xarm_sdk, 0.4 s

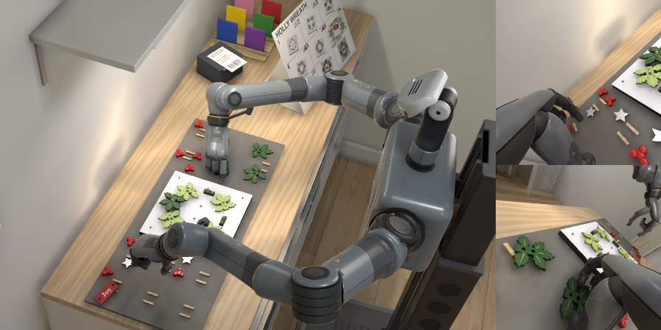R 567 -154 10, 0 0 -100, -19 98 0, 23, tips 18 18 108, 26 73 109, 6 43 73, -13 40 65. L 614 284 97, 0 0 -100, -98 20 0, 33, tips 17 -13 123, 27 -80 125, 6 -44 75, -13 -40 67. Base. Camera 241 1154 1486, 12 -67 -73, -96 -26 7
right.set_servo_cartesian([567.4, -153.7, 9.5, 179.9, 0.0, -169.3])
right.set_gripper_position(206)
right.move_thumb(17.6, 18.3, 107.5)
right.move_index(26.4, 72.8, 108.6)
right.move_middle(5.6, 43.3, 73.3)
right.move_ring(-13.1, 40.4, 65.3)
left.set_servo_cartesian([613.7, 284.0, 96.7, -179.8, 0.1, -101.6])
left.set_gripper_position(291)
left.move_thumb(17.2, -12.7, 123.4)
left.move_index(26.6, -80.3, 124.9)
left.move_middle(5.6, -43.9, 74.7)
left.move_ring(-13.1, -40.5, 66.7)
base.move(0.0, 0.0, 0.0)

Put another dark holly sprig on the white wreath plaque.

right.set_servo_cartesian([565.4, -149.2, 19.6, 179.9, 0.0, -172.3])
right.set_gripper_position(68)
right.move_thumb(17.6, 25.3, 106.5)
right.move_index(25.4, 66.8, 107.6)
right.move_middle(5.6, 43.3, 69.0)
right.move_ring(-13.2, 40.4, 61.0)
left.set_servo_cartesian([613.6, 284.3, 96.7, -179.8, 0.1, -101.6])
left.set_gripper_position(289)
left.move_thumb(17.3, -12.6, 123.4)
left.move_index(26.7, -80.1, 124.3)
left.move_middle(5.6, -43.8, 75.3)
left.move_ring(-13.1, -40.3, 67.4)
